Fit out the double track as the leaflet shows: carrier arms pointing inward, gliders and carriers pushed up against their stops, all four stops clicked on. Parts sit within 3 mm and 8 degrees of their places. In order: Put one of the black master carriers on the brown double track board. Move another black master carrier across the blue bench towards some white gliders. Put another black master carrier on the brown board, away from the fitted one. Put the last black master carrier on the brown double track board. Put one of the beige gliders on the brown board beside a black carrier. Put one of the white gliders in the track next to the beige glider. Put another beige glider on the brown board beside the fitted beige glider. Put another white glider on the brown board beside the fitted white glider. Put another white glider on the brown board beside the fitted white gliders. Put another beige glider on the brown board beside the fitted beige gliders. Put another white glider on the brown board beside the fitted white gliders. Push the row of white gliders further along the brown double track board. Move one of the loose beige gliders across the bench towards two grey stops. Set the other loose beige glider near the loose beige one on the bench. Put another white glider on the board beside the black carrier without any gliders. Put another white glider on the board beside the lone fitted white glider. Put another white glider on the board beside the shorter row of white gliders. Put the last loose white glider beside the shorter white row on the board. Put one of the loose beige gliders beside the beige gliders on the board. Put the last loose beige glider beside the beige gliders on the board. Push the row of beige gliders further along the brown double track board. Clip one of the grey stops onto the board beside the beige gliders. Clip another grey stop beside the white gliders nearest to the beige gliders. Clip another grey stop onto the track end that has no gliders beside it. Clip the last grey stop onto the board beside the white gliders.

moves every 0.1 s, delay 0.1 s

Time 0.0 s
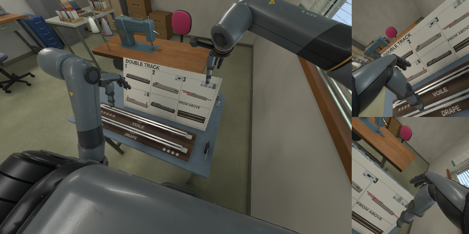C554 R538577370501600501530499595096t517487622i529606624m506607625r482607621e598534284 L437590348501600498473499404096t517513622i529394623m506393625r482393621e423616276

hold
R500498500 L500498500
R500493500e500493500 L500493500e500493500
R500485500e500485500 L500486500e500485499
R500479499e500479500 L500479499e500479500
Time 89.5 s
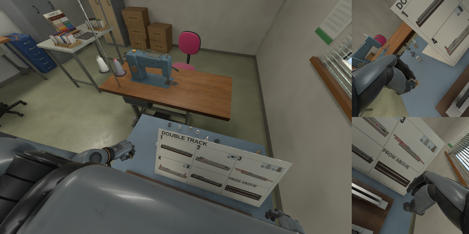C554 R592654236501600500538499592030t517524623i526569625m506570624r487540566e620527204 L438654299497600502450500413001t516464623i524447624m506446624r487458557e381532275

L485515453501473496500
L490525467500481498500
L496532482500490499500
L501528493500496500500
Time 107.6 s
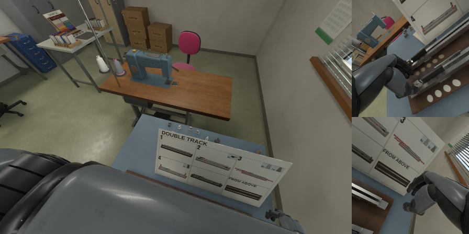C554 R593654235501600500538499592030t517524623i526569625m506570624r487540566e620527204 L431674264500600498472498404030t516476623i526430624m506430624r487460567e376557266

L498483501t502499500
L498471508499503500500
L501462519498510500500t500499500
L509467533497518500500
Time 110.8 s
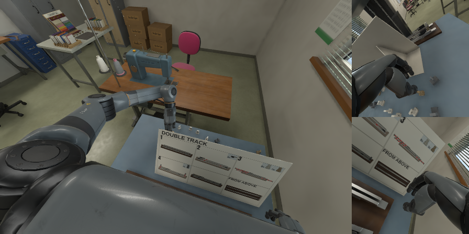C554 R592654235501600500538499592030t517524623i526569625m506570624r487540566e620527204 L492658348500600500504500600029t517476623i526430624m506430624r487460567e438581322

L517516501501523501500
L510520500501514500500
L503519500501506500500
L500512500
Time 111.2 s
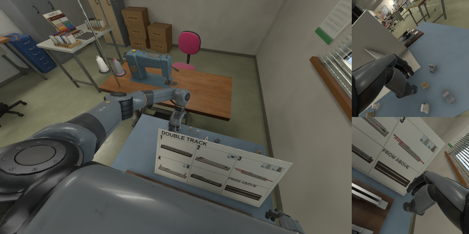C554 R592654235501600500538499592030t517524623i526569625m506570624r487540566e620527204 L498665348499600501533500595029t517476623i526430624m506430624r487460567e450583322

L500504500
hold
hold
L500500500
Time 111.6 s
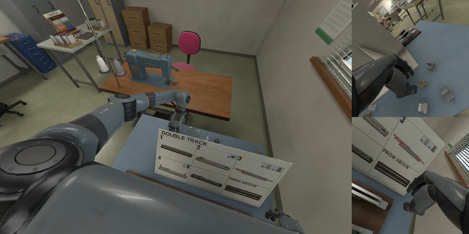C554 R592654235501600500538499592030t517524623i526569625m506570624r487540566e620527204 L498668348499600501533499594029t517476623i526430624m506430624r487460567e451583322

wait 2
L497507501
L495514501500499500500
L495519501
L496521501
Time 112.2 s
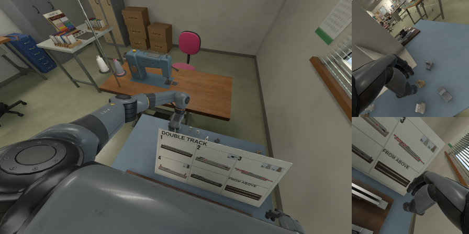C554 R592654236501600500538499592030t517524623i526569625m506570624r487540566e620527204 L497671348499600501532499595029t517476623i526430624m506430624r487460567e453585321

L497517501
L498510501
L499505501
hold
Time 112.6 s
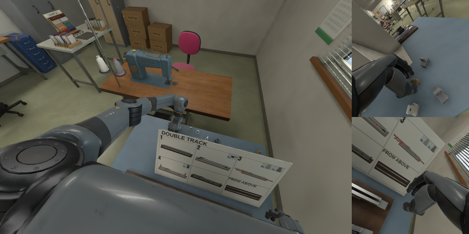C554 R592654235501600500538499592030t517524623i526569625m506570624r487540566e620527204 L495677349499600501532499595029t517476623i526430624m506430624r487460567e456587319

L500500500
hold
hold
Lt500495500i500504500m500505500
hold
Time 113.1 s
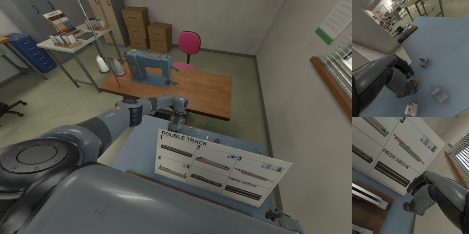C554 R592654235501600500538499592030t517524623i526569625m506570624r487540566e620527204 L495678349499600501532499595027t517475623i526431625m506431624r487460567e456587319

Li500504500m500505500
Lt500496500i500505500m500505500
Lt500496500m500505500
Li500505500m500505500
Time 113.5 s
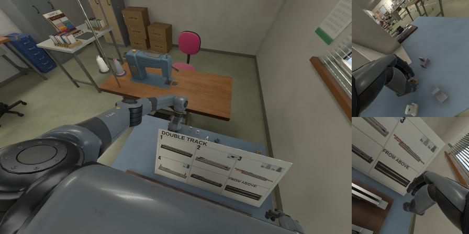C554 R592654235501600500538499592030t517524623i526569625m506570624r487540566e620527204 L495678349499600501532499595015t517469623i525437625m506438624r487460567e456587319

Lt500496500i500505500m500505500
Lt500496500i500505500m500505500
Lt500496500i500505500m500505500
Lt500496500i500505500m500505500
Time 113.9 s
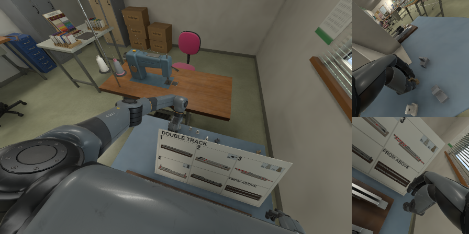C554 R592654235501600500538499592030t517524623i526569625m506570624r487540566e620527204 L495678349499600501532499595006t517465624i524442625m506443625r487460567e456587319

Lt500496500i500505500m500505500
Lt500499500i500501500m500501500
Lt501494498i500502499m500502499r500500499
Lt501489496i500504498m500504497r500500497
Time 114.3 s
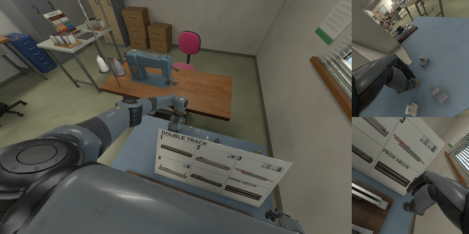C554 R592654236501600500538499592030t517524623i526569625m506570624r487540566e620527204 L495678349499600501532499595002t517464624i524444625m506446625r487460567e456587319

Lt502487495i500506497m500505496
Lt501488496m500505497r500500497
L500494500t501488496i499508497m500506497r500500497
L500483499r500500497
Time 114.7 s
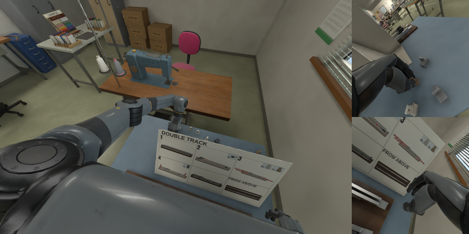C554 R592654235501600500538499592030t517524623i526569625m506570624r487540566e620527204 L495678349499600501532499595000t517462623i524445624m506446624r487460563e456587319

L498468500500498500500r500500497
L496453501500495499500
L491452501500487499500t502488496r500500497
L485467499500477500500
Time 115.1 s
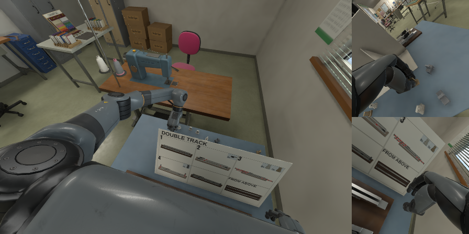C554 R592654235501600500538499592030t517524623i526569625m506570624r487540566e620527204 L494662349500600502527498596000t516462623i524445624m506446624r487460560e446582323

L482482499499470500500
L481490500499467499500r500499499
L481495501500466499500
L482497501500467500500
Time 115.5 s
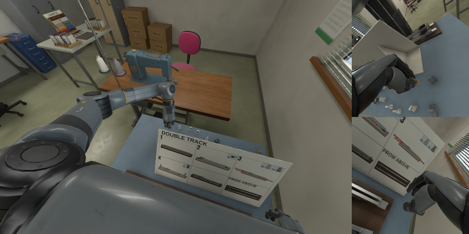C554 R592654235501600500538499592030t517524623i526569625m506570624r487540566e620527204 L487654349499600502483498598000t516462623i524445624m506446624r487459558e429579321

L481498499500467500500r500499499
L481498497501468499500
L480498494501468500500
L479498490501468500500
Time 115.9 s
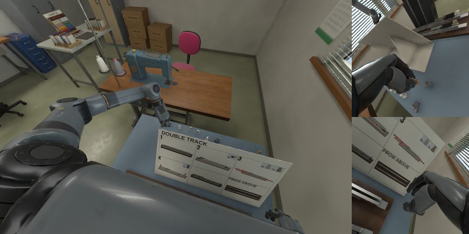C554 R592654235501600500538499592030t517524623i526569625m506570624r487540566e620527204 L479653349498600503438496578000t516462623i524445624m506446624r487458557e412579313

L479499486501468500500
L479500481501467500500
L478500475501467500500
L477500469501467500500
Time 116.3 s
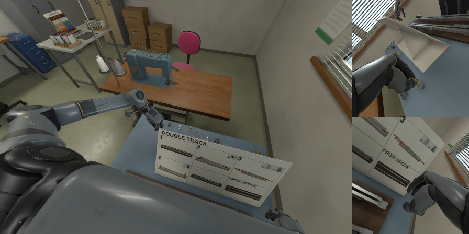C554 R593654235501600500538499592030t517524623i526569625m506570624r487540566e620527204 L468653341495600503406495534000t516462623i524445624m506446624r487458557e391571296

L476501461502467501500
L475503452502468502500
L474504447501468501500
L475504445501468501500
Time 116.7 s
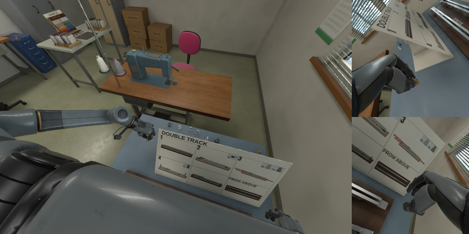C554 R593654236501600500538499592030t517524623i526569625m506570624r487540566e621527204 L457654322492600502401492486000t516462623i524445624m506447624r487458557e380551281

L476504445500467501500
L477503449500467500500
L477502455501468499500
L476502459501468499500
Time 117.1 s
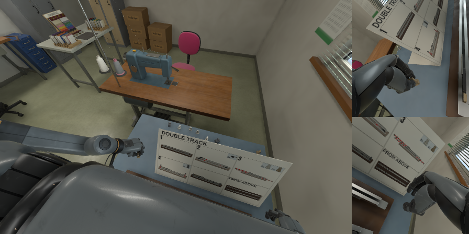C554 R592654236501600500538499592030t517524623i526569625m506570624r487540566e620527204 L446655300492600498420492441000t516461623i524445624m506447624r487458557e380534276

L478502464502468497500
L480502471503468497500
L481503474503468496500
L482505476504468496500
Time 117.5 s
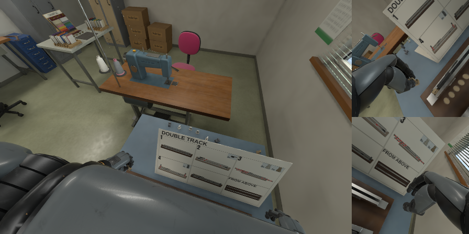C554 R593654236501600500538499592030t517524623i526569625m506570624r487540566e620527204 L438656287497600498451497413000t516461623i524445624m506447624r487458557e380533274

L484513480504472497500
L489526484503478499500
L496531489502487500500t502491497i499506498m500503499r500499500
L500525495501495500500t503489497i499507498
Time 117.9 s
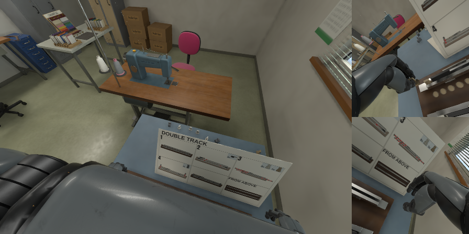C554 R593654236501600500538499592030t517524623i526569625m506570624r487540566e620527204 L432663279501600503487503401000t516461623i524445624m506448623r487458557e376545267

L501516500t503489496m500504498
Lt502493498i500506498m500502499
hold
L500500500
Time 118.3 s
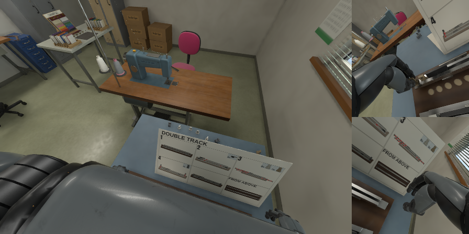C554 R592654235501600500538499592030t517524623i526569625m506570624r487540566e620527204 L432669278501600503489503401000t517461623i524445625m506447624r486457557e375554263

hold
hold
hold
L500501499500496499500
L500503498501489497500
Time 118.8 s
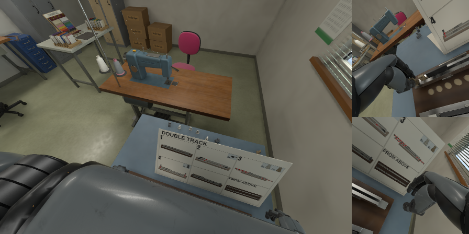C554 R592654235501600500538499592030t517524623i526569625m506570624r487540566e620527204 L432669278502600503491503400000t517461623i524445625m506447624r486457557e375554262

L500504498502488497500
L501503498501493498500
L502502499500497499500
L501501500
